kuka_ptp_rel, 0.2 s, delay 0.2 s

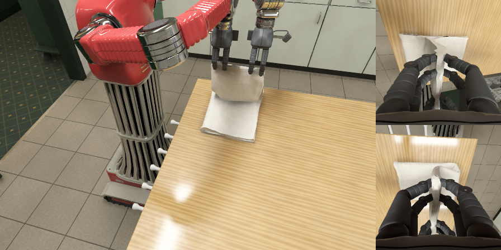R joints 115 30 -97 111 -71 86 165, 423 -77 1084, 0 1 -100, -7 100 1, 2, tips 18 -14 146, 18 4 146, -18 1 146, -18 -15 146. L joints 108 6 -96 69 -69 80 -28, 554 -84 1084, 0 -23 -97, 0 -97 23, 1, tips 18 13 146, 18 -4 146, -18 -4 146, -18 14 145. Torso joints 443. Camera 550 -923 1641, -21 67 -72, 96 27 -3

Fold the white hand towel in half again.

R: PTP_REL {A1 -1.45, A2 2.79, A3 -1.38, A4 1.62, A5 -2.34, A6 -1.25, A7 -0.04}
R: GRIP(0.0)
L: PTP_REL {A1 -2.34, A2 -1.15, A3 0.19, A4 -0.96, A5 -0.62, A6 -2.81, A7 -0.51}
L: GRIP(0.0)
